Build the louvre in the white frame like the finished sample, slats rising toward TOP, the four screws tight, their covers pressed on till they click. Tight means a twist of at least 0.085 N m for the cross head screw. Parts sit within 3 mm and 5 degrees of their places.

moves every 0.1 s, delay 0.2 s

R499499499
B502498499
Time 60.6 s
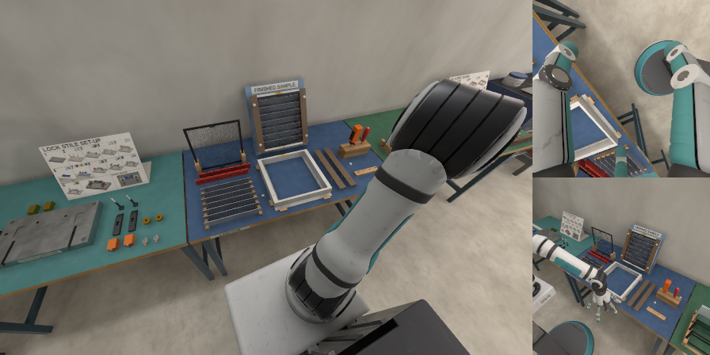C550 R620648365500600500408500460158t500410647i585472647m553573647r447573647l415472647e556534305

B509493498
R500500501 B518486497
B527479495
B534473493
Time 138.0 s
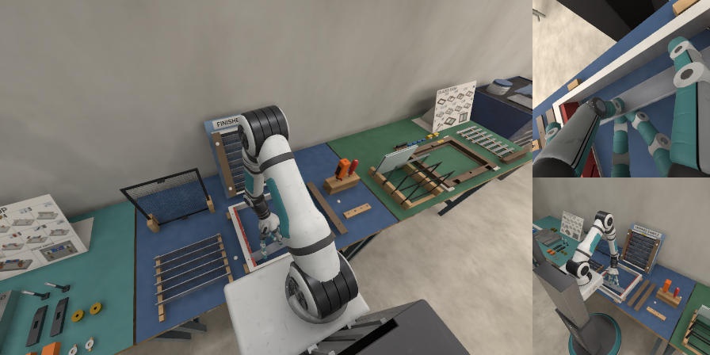C550 R514713342544578456468559574000t500493647i590471645m506506647r495505650l404468643e498565346

R505504494498502501500t502519487
R505504494499501501500t502520487
Rt502520487
Rt500522485r515481485
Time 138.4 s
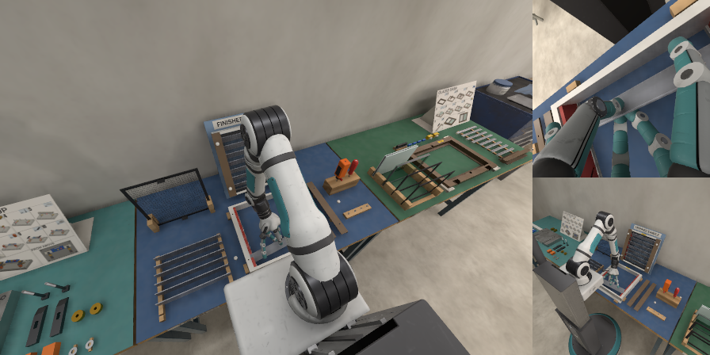C550 R514713342542578454469560574000t500493647i590471645m506505646r495505649l404468643e499565347

R505504494499501500500
hold
hold
R504505494t500516490m490488491r511485489l497499498
Rt500506497m497496497r504495497l499500499
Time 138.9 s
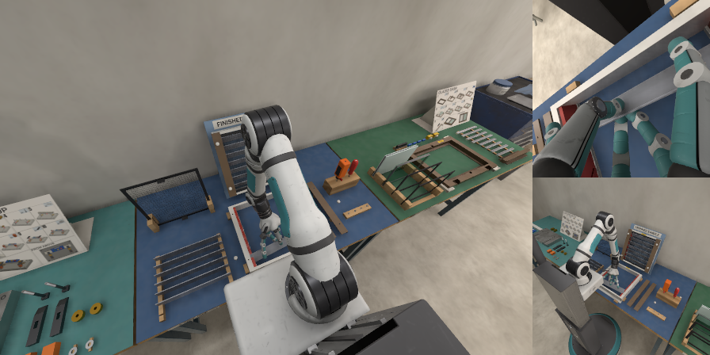C550 R515713342542578454469560574000t500494646i590471645m506506647r495506650l404468642e500565347

Rt500499500m501500500r500500499l499500500
Rr499502499
R503502497t500499499m500500499r499500497l499499499
Rt500499499m500500499r500500498
Rt500497500i503499499m501502499r498502498l498499499
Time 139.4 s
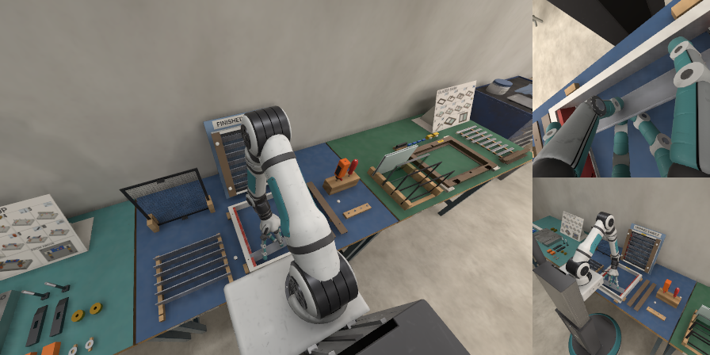C550 R515714341542578453469560574004t500492647i590471645m508508648r494508650l404469643e499566348

Rt500493500i510497495m503505499r496506498l493498495
Rt500492500i513496492m504508499r494508497l489497492
Rt500494500i513496492r496506498l488497491
Ri512496491m501503500r498502500l491497492
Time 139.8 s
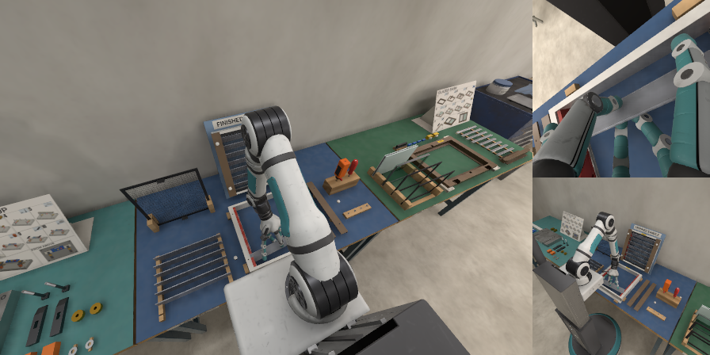C550 R515714340541578453469560574011t500487646i595469642m509511646r492511647l401467640e499566348

Ri510497492m500500501r500500501l493498494
Ri507498494r501499501
Ri505498496
Rm499499500l496499496
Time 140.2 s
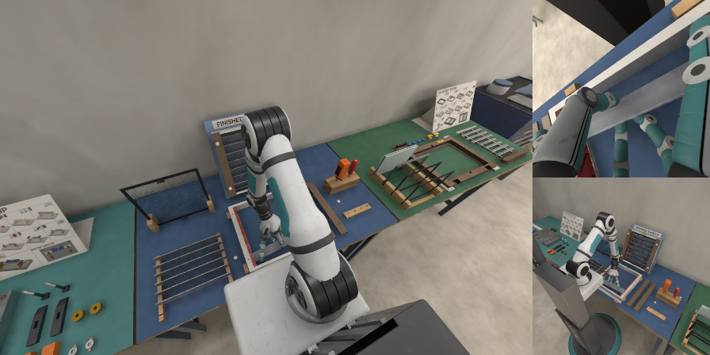C550 R515714341541578453469560574021t500483646i609465632m511515646r489515646l391465633e499566348

hold
hold
R500497501l497499497
R499495503
R498493506
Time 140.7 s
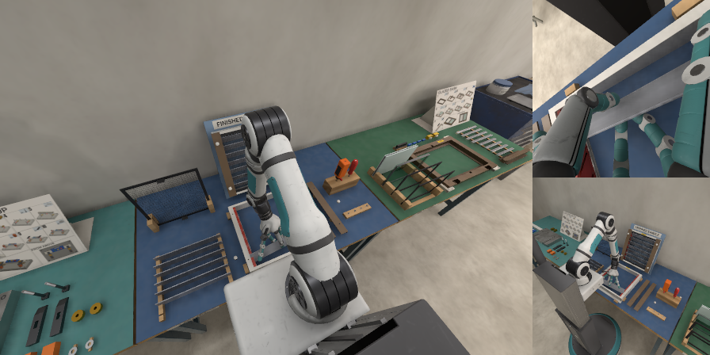C550 R515714341541578453469560574019t500483646i613463629m510514647r490514647l390464632e499566348

R498491508
R502491510499501501500
R508492512499502503500
R518494515498503505500
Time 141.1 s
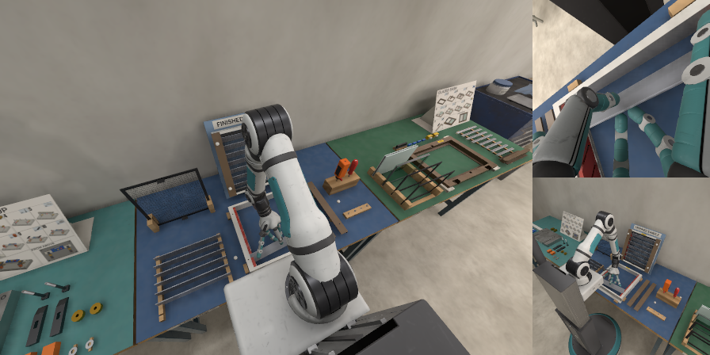C550 R514711344541578453469560574019t500483646i613463629m510514647r490514647l389464631e500565347

R527496516497504506500
R531497517496505506500
R530497516497505506500
R525497513497504505500
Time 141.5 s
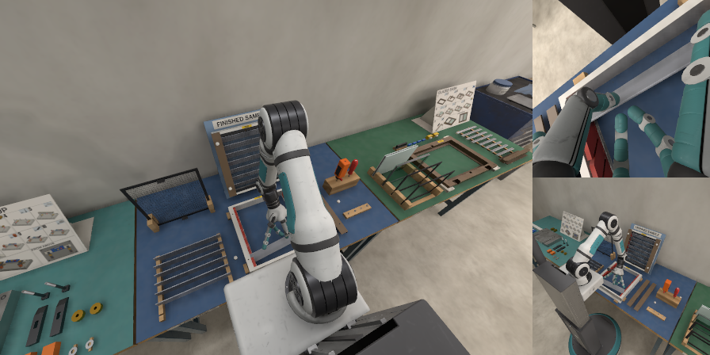C550 R522709350533579448469561573019t500483646i613463629m510514647r490514647l389464631e509563349

R518498509498503504500
R509499504
hold
hold
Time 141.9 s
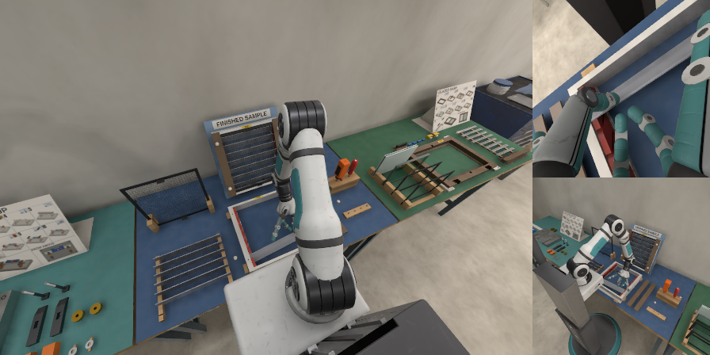C550 R531708355524579443469561572019t500483646i613463629m510514647r490514647l389464631e520564353

hold
hold
hold
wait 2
Rt500503500m498497500r502497500l499499499
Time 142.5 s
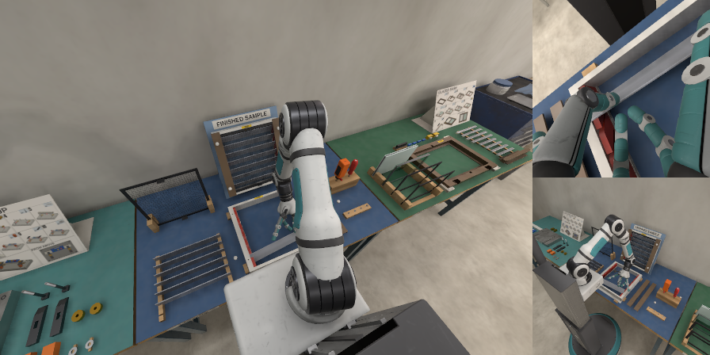C550 R531708355524579443469562572019t500483646i613463629m510514647r490514647l389464631e521564353

Rt500504500m497496500r503496500
Rt500504500m497496500r503496500
Rt500504501m497495500r503495500l499500499
Rt500504501m497495500r503495500
Rt500505500m497495500r504495500
Rt500506499m495494501r505494501
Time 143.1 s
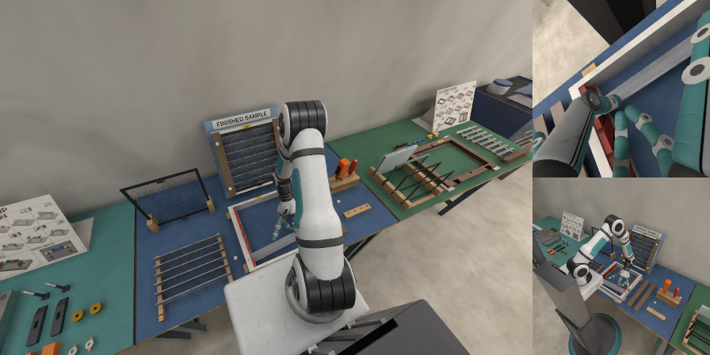C550 R531708355524579443469562572010t500487647i613463629m508510647r492511647l388463630e521564353

Rt500505499m495495501r505495501
Rt500507497i499501501m494494495r506494495l499500499
R500500498t500513492i497501503m489488490r510488489l501501501
Rt500520486i494502505m485482485r515483485l504501504
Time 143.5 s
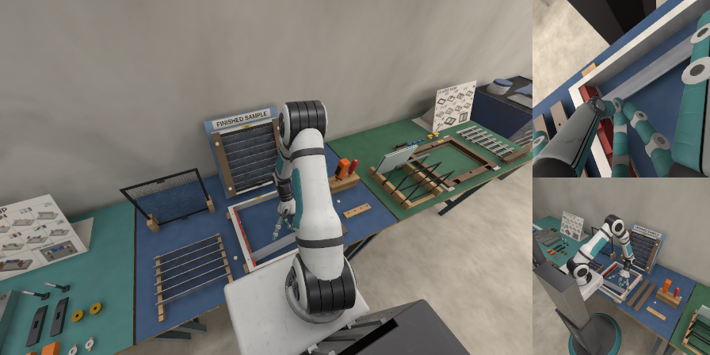C550 R531708355524579443469562572001t500493647i613463629m507506650r493506650l389464631e521564353

R501501498t500520486i494502505m484482486r515482486l506502505
R502502497i494502505r515483486l506502505
R503503496t500519486i494502505l506502504
R503503495t500517488i494502505m485484487r514484487l505501503
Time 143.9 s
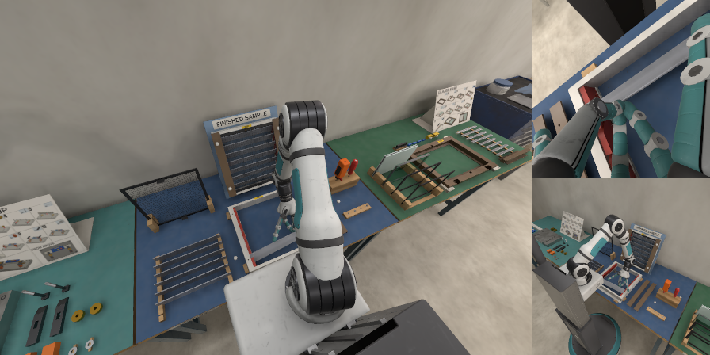C550 R531709355524579443469561572000t500496645i607465634m506504649r494504648l393465635e520564353

R503505493t500514491i494502504m487486489r512487489l503501502
R503505493t500512492i498501501m488487490r511488490l504501502
R502504494t500510494i501500499m490490492r510490492
R502503496t500511493i499500500m489489492r511489492l502501501
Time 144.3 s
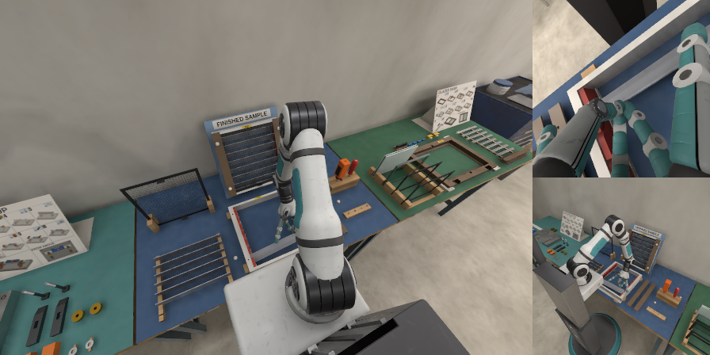C550 R531710353524579443469562572000t500496645i601467639m506504649r494504649l400467639e521565353

R502504496t500512492i498501501m489488491r511489491l501501501
R502503496t500513491m488487490r512488490
R502502497t500514491i497501502r512487489l501500501
R501501498t500515490i497501502m487486489l502500501
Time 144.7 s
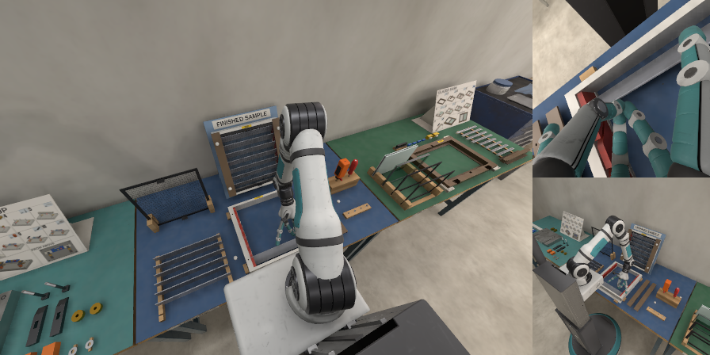C550 R532712352524579443469562572000t500495646i599468640m506504649r494504649l403468641e521566354

Ri497501502m486486488r513486488l501500500
Rt500516489i497501501m486485488l501500500
Rt500517488i497501501m486484487r514485487l502501501
Rt500518488i497501501m485484487r514484487l503501502
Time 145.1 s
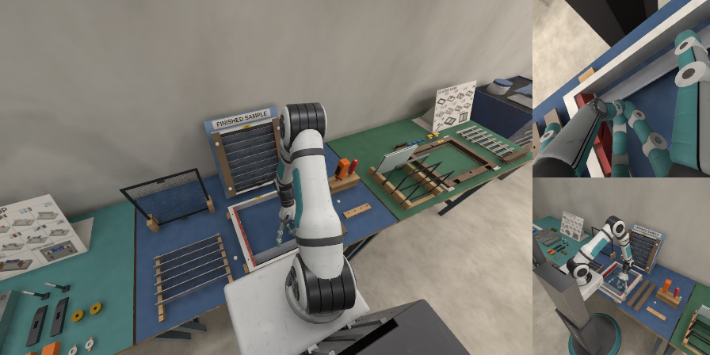C550 R532713351524579443469562572000t500496646i595469642m506504649r494504649l404469642e521567354

Rt500518487i498501501m485483486r515484486l504501502
Rt500519486i498501501m484483485r515483485
R500497500t500516488i501500500m486485487r514485487l501500500
R499493501t500505495i508497495m493495493r506496494l491497494
R496488501t500491500i514495491m501506497r498506498l482494488
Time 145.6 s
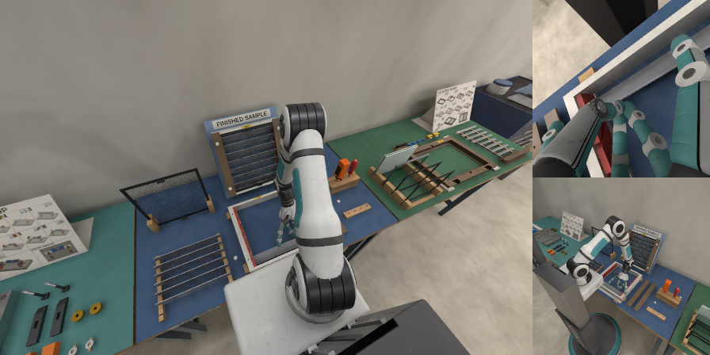C550 R532713351524579443469562572000t500496645i592470643m506504649r494504649l408470644e521567354

R492483502t500487501i517494489m504510499r494512500l484495489
R485483499501501501500t500488502i514495489m506512501r495510500l489497492
R476486493503501501500i509497493m503507500r498506500l493498494
R468489486504500502500
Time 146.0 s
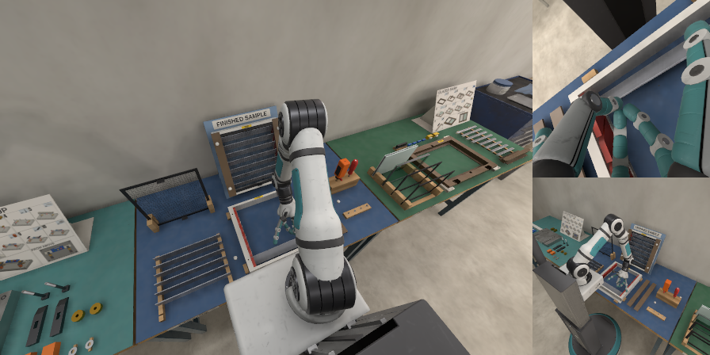C550 R529707352524579444469561573010t500487645i607465634m508510647r491510647l393465634e520563352

R461491481505500502500
R457493479506500503500
R456494478506500503500
R456493478506500503500
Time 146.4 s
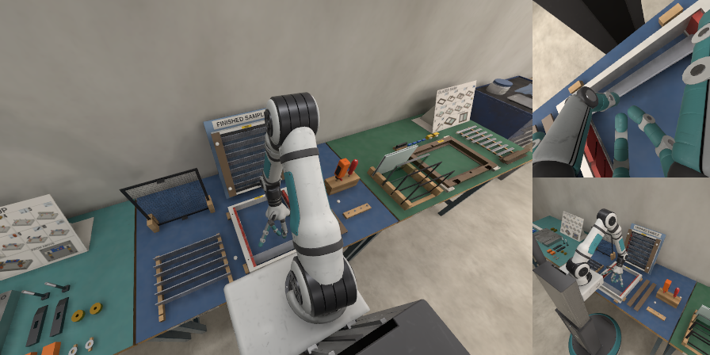C550 R515703346522583449468555577019t500483646i613463629m510514647r490514647l388464630e512556345

R456493478506500503500
R456493478505501503500
R456494479505501504500
R456495479506500504500
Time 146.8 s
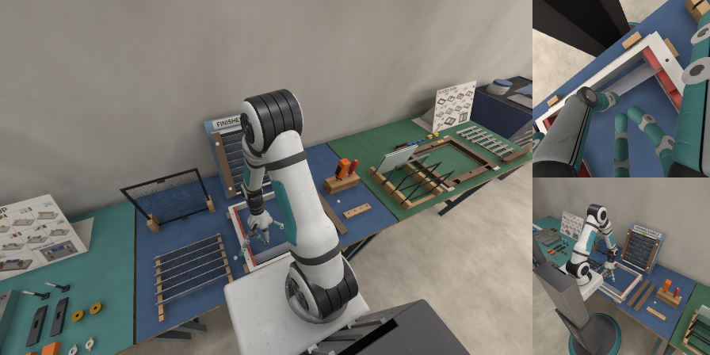C550 R495701337520588457465547581019t500483646i613463629m510514647r490514647l388464629e502550334

R456495478506500504500
R457497477506501504500
R460499476507501504500
R463500474508500504500
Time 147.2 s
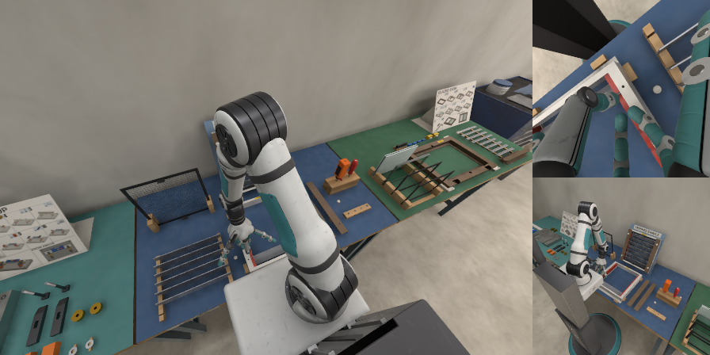C550 R476699328516592465464538585019t500483646i613463629m510514647r490514647l388464629e493546323

R464502473508500505500
R464504473508500505500
R465505473509501505500
R465505472509501505500
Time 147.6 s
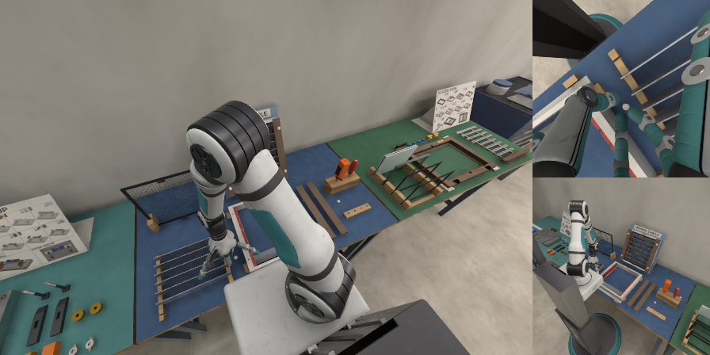C550 R459700317511597477462526589019t500483646i613463629m510514647r490514647l388464629e486545312

R466505471509500504500
R465504472508500504500
R465503473508500505500
R469505477507500504500
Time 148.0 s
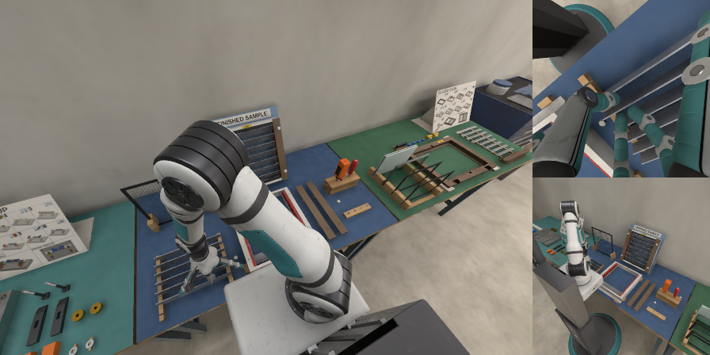C550 R444702306506599490461511591019t500483646i613463629m510514647r490514647l388464629e478545301

R475509482505500503500
R483514488503500502500
R490517493
R494516497
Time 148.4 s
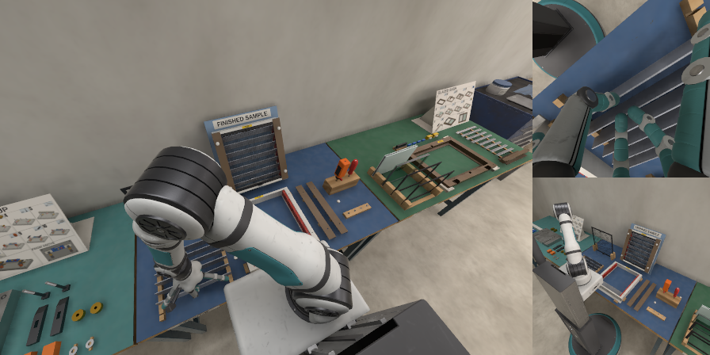C550 R431706297501600499461501592019t500483646i613463629m510514647r490514647l388464629e472549292

R498513499500500501500
R501511500
R503510500
R502508500
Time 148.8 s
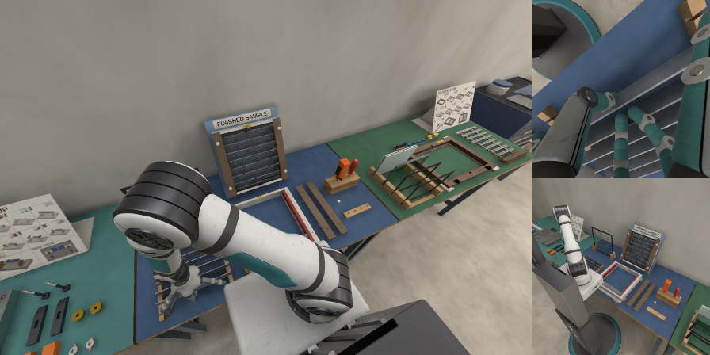C550 R429712296500600500461500592019t500483646i613463629m510514647r490514647l388464629e466554291

R501507500
R501504500
hold
hold
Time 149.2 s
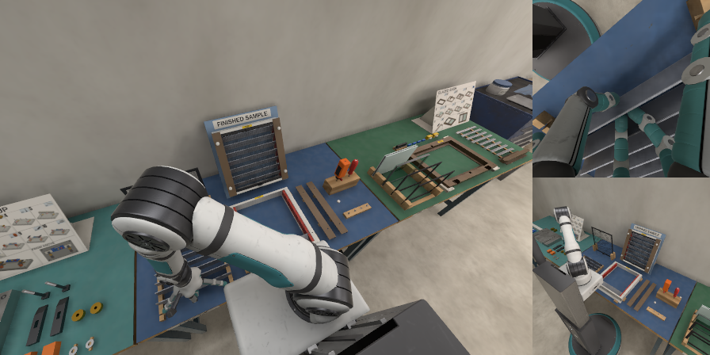C550 R429716296500600500461500592019t500483646i613463629m510514647r490514647l388464629e464557291

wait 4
R502499500
hold
hold
hold
Rt500503500m498497500r502497500
